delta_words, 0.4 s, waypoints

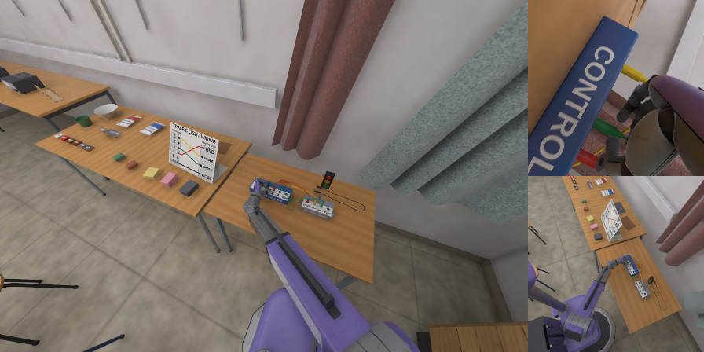R 27 855 671, 80 28 53, -55 -1 83, 7, tips 18 29 104, 18 66 105, 6 36 86, -8 31 78, -18 32 69. Base. Head 23 49. Camera 926, 0 75 66, 100 0 0

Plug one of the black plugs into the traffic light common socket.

R left 17 up 26 near 39 tipaway 0t500499500i500500500m500500500l500501502 E500500
